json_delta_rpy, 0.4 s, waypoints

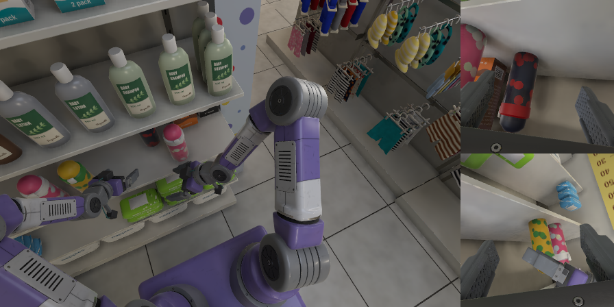R 404 10 150, 36 69 -63, -87 49 5, 94. L 527 170 141, 67 -35 -65, 43 90 -4, 94. Camera 30 -28 915, 46 -21 -86, -42 -91 0

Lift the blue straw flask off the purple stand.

{"right": {"position": {"x": -3.6, "y": 48.2, "z": -59.0}, "rotation": {"roll": 23.8, "pitch": -14.3, "yaw": -9.9}}, "left": {"position": {"x": 54.1, "y": -38.4, "z": -3.7}, "rotation": {"roll": -12.1, "pitch": -25.3, "yaw": -1.2}}}
